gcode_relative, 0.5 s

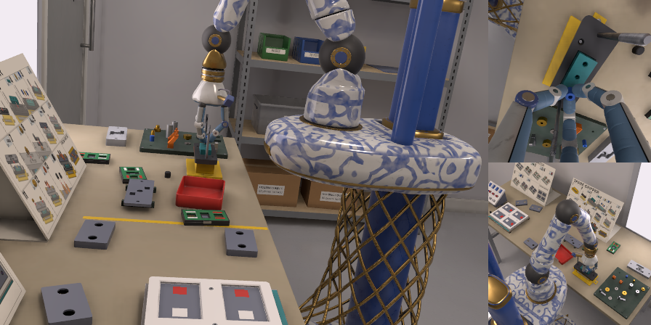R 357 -101 74, 0 0 -100, 99 -14 0, 8, tips 0 -12 146, 11 6 146, -10 5 147. Base. Camera 570 1261 426, -22 -93 -29, -97 20 12

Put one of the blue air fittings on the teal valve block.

G91 G1 X0.2 Y-0.2 Z-3.1 A0.0 B0.0 C0.0 S0.0
